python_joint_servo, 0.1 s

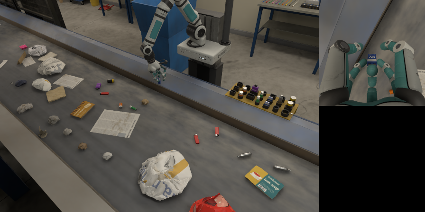R joints 18 23 123 14 48 -5, 437 -72 188, -15 24 -96, 90 -37 -23, 43, tips 0 -46 147, 44 -15 147, 12 18 149, 13 -17 93, -20 -6 149. Torso joints 796. Base. Camera 1477 933 1189, -53 -53 -66, -65 76 -8
arm.servo_j([0.310, 0.405, 2.141, 0.246, 0.830, -0.089])
arm.gripper.move(0.043)
arm.move_thumb(0.000, -0.046, 0.147)
arm.move_index(0.044, -0.015, 0.147)
arm.move_middle(0.012, 0.018, 0.149)
arm.move_ring(0.013, -0.017, 0.093)
arm.move_little(-0.020, -0.006, 0.149)
torso.move(0.796)
base.move(0.000, 0.000, 0.000)

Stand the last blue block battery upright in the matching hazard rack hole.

arm.servo_j([0.148, 0.314, 2.235, 0.256, 0.792, -0.025])
arm.gripper.move(0.042)
arm.move_thumb(0.000, -0.047, 0.147)
arm.move_index(0.045, -0.015, 0.147)
arm.move_middle(0.011, 0.016, 0.148)
arm.move_ring(0.013, -0.017, 0.094)
arm.move_little(-0.019, -0.006, 0.149)
